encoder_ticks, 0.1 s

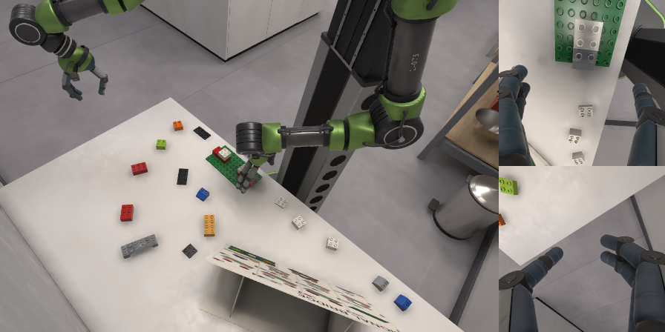R joints 0 51 24 -1 -115 -1, 646 -227 964, -1 0 -100, 100 1 -1, 46, tips 0 -33 146, 12 31 146, -12 31 146. L joints -21 -27 105 30 -105 50, 196 120 835, 0 0 -100, -88 -47 0, 126, tips 0 75 145, 12 -74 146, -12 -74 147. Torso joints 776. Base. Camera 488 618 1629, -28 -54 -80, -94 33 11
2053,2632,2316,2039,736,2038,46,0,-33,146,12,31,146,-12,31,146,1809,1739,3243,2388,858,2612,126,0,75,145,12,-74,146,-12,-74,147,776,0,0,2048

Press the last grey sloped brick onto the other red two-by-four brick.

2053,2635,2310,2039,738,2038,46,0,-33,145,12,30,146,-12,30,146,1825,1766,3240,2387,835,2606,109,0,63,145,12,-61,147,-12,-61,147,776,0,0,2048
